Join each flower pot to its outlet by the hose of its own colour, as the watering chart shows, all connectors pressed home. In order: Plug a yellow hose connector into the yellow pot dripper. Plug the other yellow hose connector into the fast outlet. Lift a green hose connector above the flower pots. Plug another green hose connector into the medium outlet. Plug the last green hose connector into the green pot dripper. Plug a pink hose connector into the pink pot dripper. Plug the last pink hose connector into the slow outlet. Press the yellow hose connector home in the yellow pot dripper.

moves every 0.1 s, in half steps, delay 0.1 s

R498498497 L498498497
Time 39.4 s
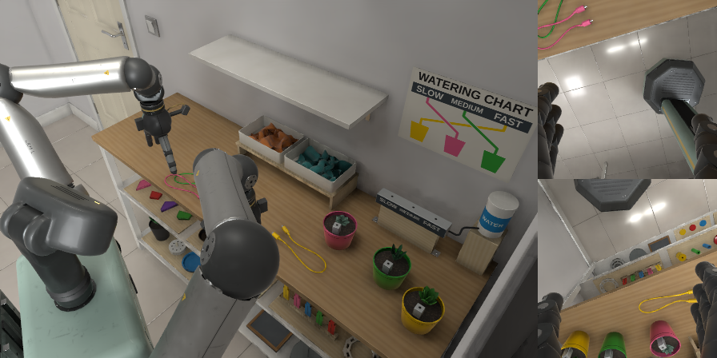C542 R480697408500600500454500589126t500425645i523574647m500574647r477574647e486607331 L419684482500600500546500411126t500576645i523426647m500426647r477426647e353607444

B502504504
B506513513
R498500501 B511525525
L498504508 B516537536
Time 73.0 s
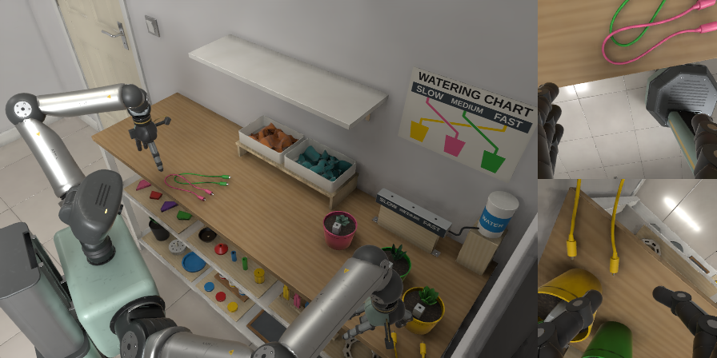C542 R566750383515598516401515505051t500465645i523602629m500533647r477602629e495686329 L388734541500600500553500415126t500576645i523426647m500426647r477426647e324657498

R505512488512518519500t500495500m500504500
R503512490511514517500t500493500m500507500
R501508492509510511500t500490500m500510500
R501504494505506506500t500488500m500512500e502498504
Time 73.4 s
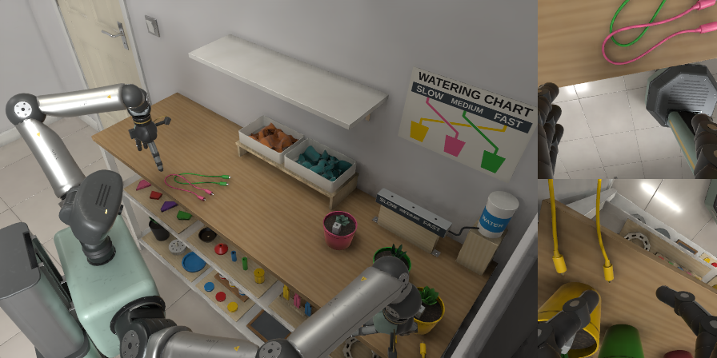C542 R566753381505597523401502516063t500459645i523602629m500540647r477602629e497688331 L388734541500600500553500415126t500576645i523426647m500426647r477426647e324657498

Rt500487500m500512500
R498496500t500487500m500512500
Rt500488500m500511500
hold
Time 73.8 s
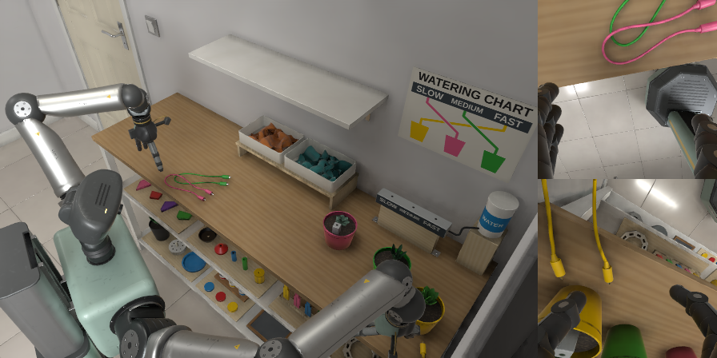C542 R567753381504597524401500517090t500445645i523602629m500554647r477602629e497688331 L388734541500600500553500415126t500576645i523426647m500426647r477426647e324657499

hold
Rt500495500m500504500
Rt500491500m500509500
Rt500487501m500513500
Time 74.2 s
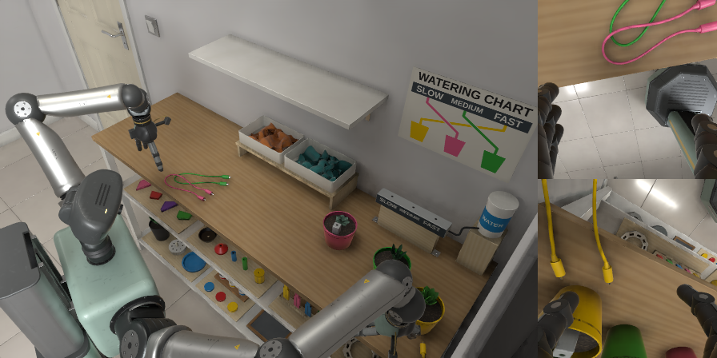C542 R567753381504597524401500517104t500439646i523602629m500560647r477602629e497688331 L388734541500600500553500415126t500576645i523426647m500426647r477426647e324657499

Rt500488500m500514499
hold
Rt500494499
hold
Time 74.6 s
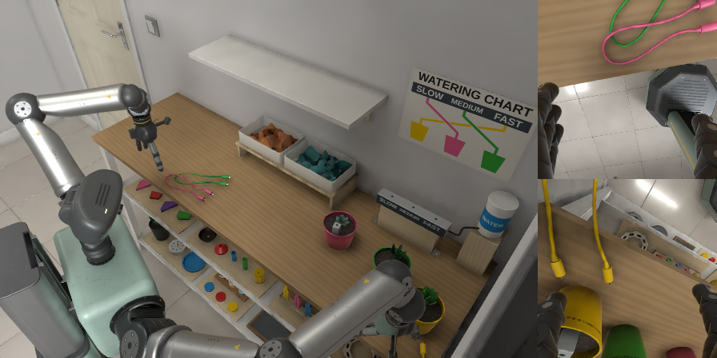C542 R567753381504597524401500517126t500427646i523602629m500574646r477602629e497688331 L388734541500600500553500415126t500576645i523426647m500426647r477426647e324657499

hold
R500500500t500501499m500497500
R502502500500502500500t500506500m500494500
R504506502t500509500m500491500
R504508502t500510500m500490500
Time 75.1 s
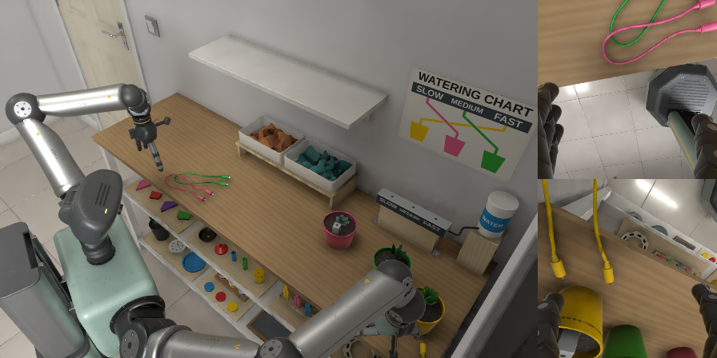C542 R567754381504597523402500518124t500428645i523602629m500570647r477602629e498688332 L388734541500600500553500415126t500576645i523426647m500426647r477426647e324657499

R506510503t500510500m500489500
R510512503502502500500t500509500m500489500
R510512503t500507500m500489500
R510512503t500506499m500489500
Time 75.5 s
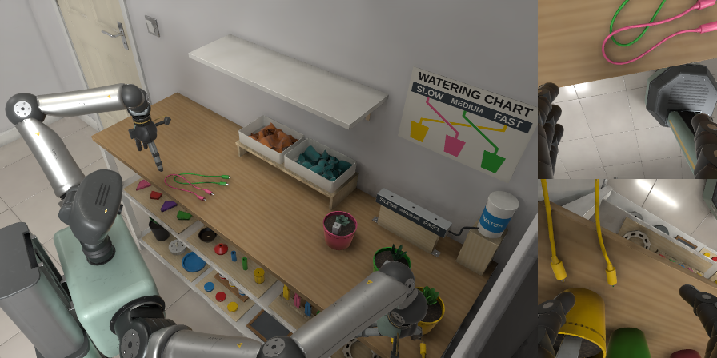C542 R569757382504597524402500519100t500439646i523602629m500557647r477602629e499689333 L388734541500600500553500415126t500576645i523426647m500426647r477426647e324657499

R510512505t500506499m500488499
R510514505t500507499m500488495
R508514505500502500500t500508500m500488491
R508514503t500509500m500489487
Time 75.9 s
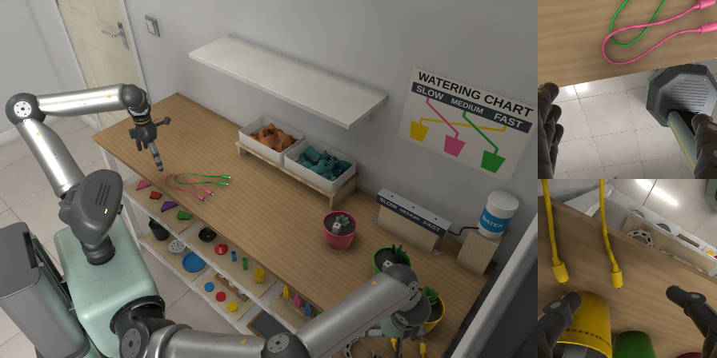C542 R572760383504597524402500519078t500446645i523602629m500542644r477602629e500691336 L388734541500600500553500415126t500576645i523426647m500426647r477426647e324657499

R508512503t500509498m500490488
R508510503t500509494m500491492
R508510503t500509491m500490496
R506510503500502498500t500509488m500494499
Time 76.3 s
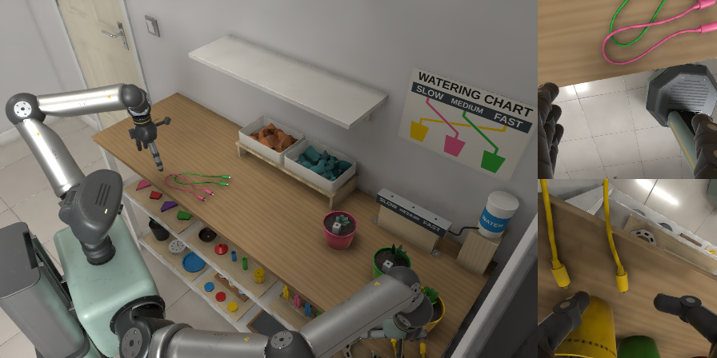C542 R574763384504597524402499519055t500456642i523602629m500529631r477602629e502692338 L388734541500600500553500415126t500576645i523426647m500426647r477426647e324657499

R504506502t500510488m500495500
R502502500t500510491m500497500
Rt500509496
Rt500507499m500498500
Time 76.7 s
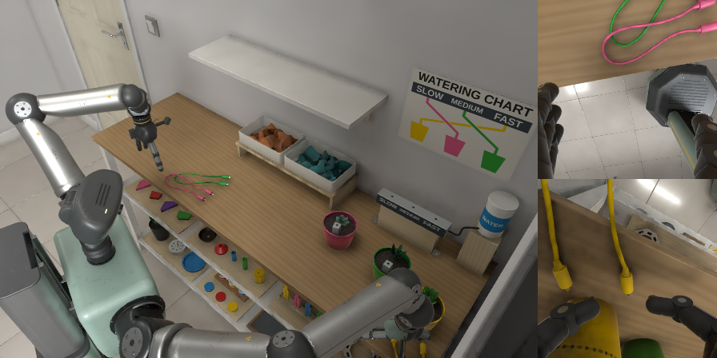C542 R575764384505597524402500520037t500469629i523602629m500523630r477602629e502693338 L388734541500600500553500415126t500576645i523426647m500426647r477426647e324657499

Rt500506501
Rt500506500
Rt500501500
R500502500m500499500
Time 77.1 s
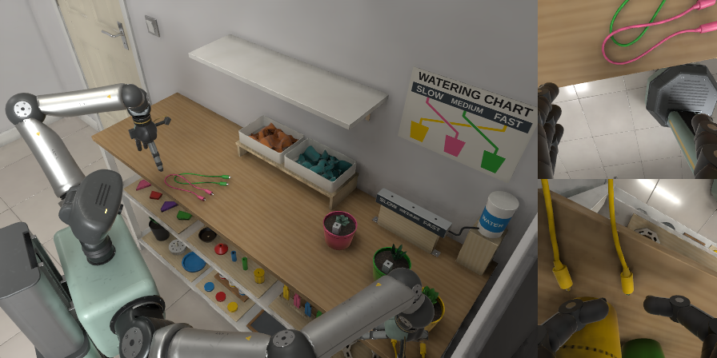C542 R575765384505597524402500520029t500475629i523602629m500522630r477602629e502693338 L388734541500600500553500415126t500576645i523426647m500426647r477426647e324657499

R500506502t500502499i500496503m500493498r500497503
R499510506498500502500t500501500i500501500m500499500r500501500
R499514510496500502500m500499500
R499520510t500501501m500503501
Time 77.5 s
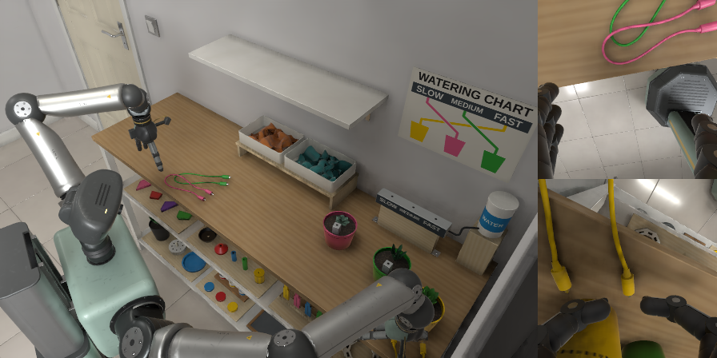C542 R575766385504597523402499520025t500476628i523601630m500519630r477602630e503694340 L388734541500600500553500415126t500576645i523426647m500426647r477426647e324657499

R499522508496500500500i500501499
R497524506496500500500t500501500
R497524506496500500500m500500501
R498522502t500501500
